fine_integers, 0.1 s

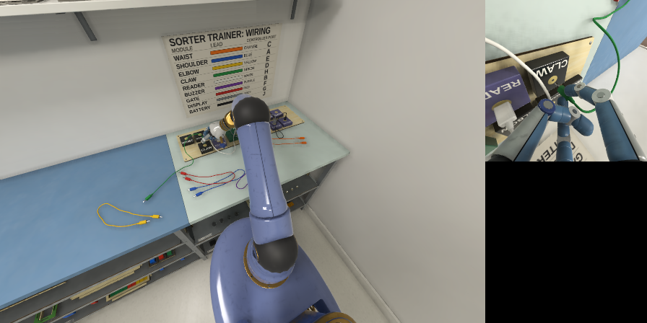R 672 20 67, 39 64 -66, 34 56 75, 17, tips 0 27 99, 11 -1 143, -12 0 143. Base. Camera 9 117 654, 57 -28 -77, -44 -90 0
67170,1996,6739,7145,25777,11693,1708,0,2708,9933,1078,-52,14277,-1175,21,14349,0,0,0

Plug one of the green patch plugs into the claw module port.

67043,2059,6658,7152,25809,11638,262,0,2714,9927,-408,-237,13542,319,-193,13573,-1,1,0
